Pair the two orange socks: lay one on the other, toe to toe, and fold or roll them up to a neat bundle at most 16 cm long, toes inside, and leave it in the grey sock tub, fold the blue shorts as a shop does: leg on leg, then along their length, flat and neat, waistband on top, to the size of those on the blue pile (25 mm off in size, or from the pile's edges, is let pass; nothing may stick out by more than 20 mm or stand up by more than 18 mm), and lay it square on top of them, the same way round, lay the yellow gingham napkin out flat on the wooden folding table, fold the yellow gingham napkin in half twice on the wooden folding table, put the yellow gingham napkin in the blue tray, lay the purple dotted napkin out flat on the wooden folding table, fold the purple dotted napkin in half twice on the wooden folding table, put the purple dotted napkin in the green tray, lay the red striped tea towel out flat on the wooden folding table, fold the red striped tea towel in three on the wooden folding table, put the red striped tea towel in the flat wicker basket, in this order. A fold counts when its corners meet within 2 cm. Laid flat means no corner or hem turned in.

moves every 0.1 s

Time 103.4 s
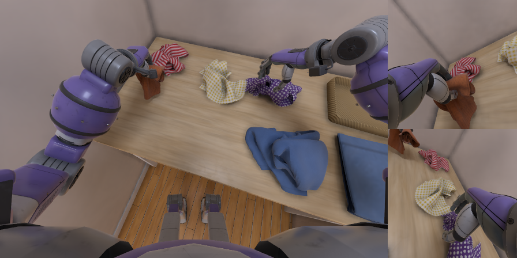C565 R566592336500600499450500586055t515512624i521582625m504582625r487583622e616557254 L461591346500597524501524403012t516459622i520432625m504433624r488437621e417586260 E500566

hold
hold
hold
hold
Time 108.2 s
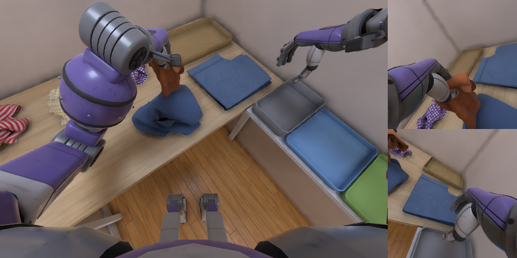C565 R570573331500600500465500594055t515512624i521582625m504582625r487583622e621547250 L479574336502597524492524403011t520458622i520432625m504434624r488439621e428583273 E500566

hold
hold
hold
hold
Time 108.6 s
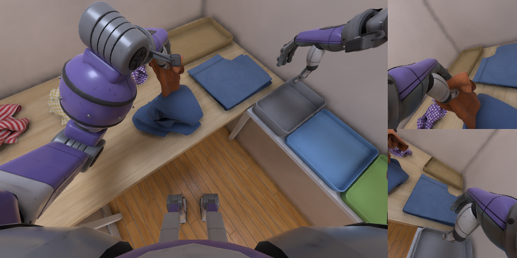C565 R570573331500600500466500594055t515512624i521582625m504582625r487583622e621547250 L479574336502597524492524403011t520458622i520432625m504434624r488439621e428583273 E500566

E495497
E476488
E450475
E434467
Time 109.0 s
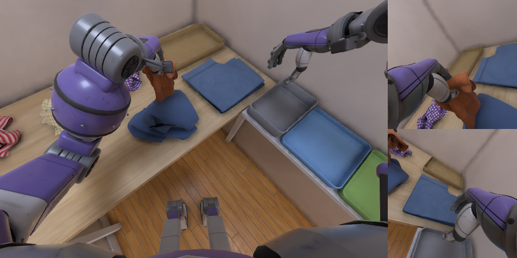C563 R562574335500600500458500591055t515512624i521582625m504582625r487583622e619547259 L471574333500597524500524403011t520458622i520432625m504434624r488439621e425584266 E495563

E439469
hold
hold
hold
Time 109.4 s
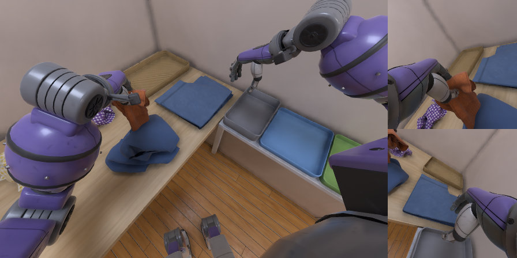C557 R540576344500600500440500580055t515512624i521582625m504582625r487583622e612549281 L451576323495597524520524405011t520458622i520432625m504434624r488439621e420586248 E483557

hold
hold
hold
hold
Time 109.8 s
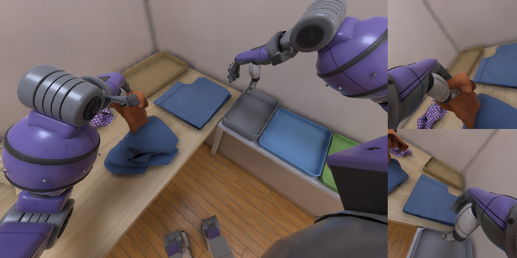C557 R539576344500600500440500580055t515512624i521582625m504582625r487583622e611549282 L451576323495597523521524405011t520458622i520432625m504434624r488439621e420586247 E483557

hold
hold
hold
hold
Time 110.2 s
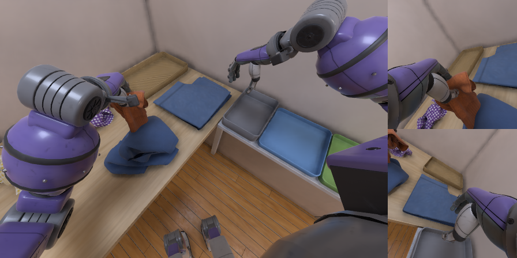C557 R539576344500600500440500580055t515512624i521582625m504582625r487583622e611549282 L451576323495597524521524405011t520458622i520432625m504434624r488439621e420586247 E483557

hold
hold
hold
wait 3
E491493
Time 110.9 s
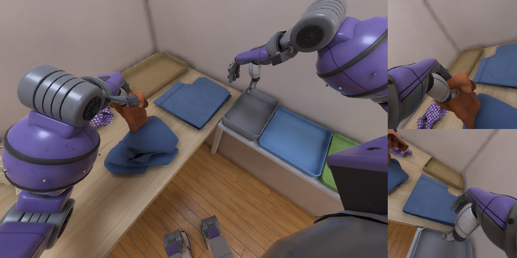C557 R539576344500600500439500580055t515512624i521582625m504582625r487583622e611549282 L451576323495597523521524405011t520458622i520432625m504434624r488439621e420586247 E483557

E467473
E434446
E405421
E391409
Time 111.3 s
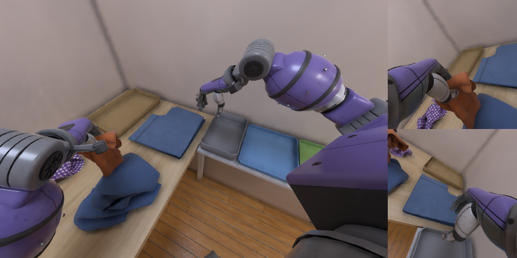C544 R507580347500600500420500560055t515512624i521582625m504582625r487583622e594554307 L428581302489597521546524414011t520458622i520432625m504434624r488439621e419590221 E467544

E397414
E425437
hold
hold
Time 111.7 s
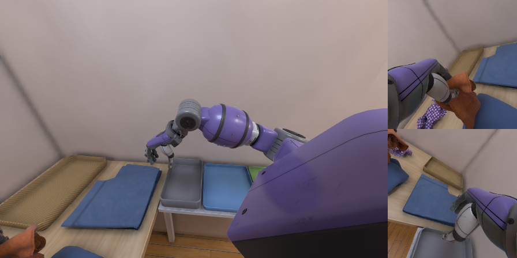C529 R470586340500600500405500532055t515512624i521582625m504582625r487583622e565560330 L408587274483597517570524433011t520458622i520432625m504434624r488439621e425596194 E449529

hold
hold
hold
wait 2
B500500498
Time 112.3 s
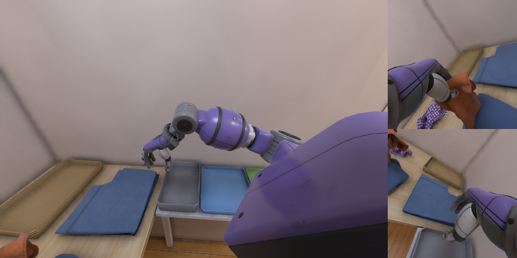C528 R469586340500600500405500531055t515512624i521582625m504582625r487583622e564560330 L408587273483597517571524434011t520458622i520432625m504434624r488439621e426596193 E448529

B500498490
B501495478
B501492465
B501490455
